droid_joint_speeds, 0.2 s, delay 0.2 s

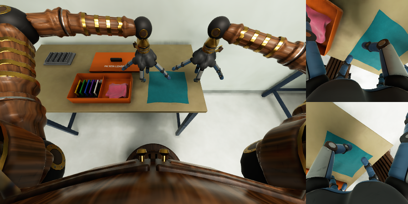R joints 59 85 -90 118 86 -93 -107, 598 -274 976, -1 0 -100, -97 25 0, 48, tips 0 -34 179, 146 0 157, 0 33 179, -146 0 157. L joints 31 96 -98 112 93 -81 -115, 599 44 976, -1 1 -100, 97 -25 -1, 48, tips 0 34 179, 147 0 157, 0 -34 179, -145 0 158. Torso joints 304. Base. Head 0 61. Camera 103 -2 1530, 48 0 -88, 0 -100 0

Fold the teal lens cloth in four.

[-0.20, -0.12, -0.12, -0.03, -0.16, 0.05, 0.18, 0.75, 0.000, 0.000, 0.000, 0.000, 0.000, 0.000, 0.000, 0.000, 0.000, 0.000, 0.000, 0.000, -0.24, -0.14, -0.10, -0.16, -0.14, 0.04, 0.10, 0.76, 0.000, 0.000, 0.000, 0.000, 0.000, 0.000, 0.000, 0.000, 0.000, 0.000, 0.000, 0.000, 0.001, 0.000, 0.000, 0.00, 0.00, 0.00]
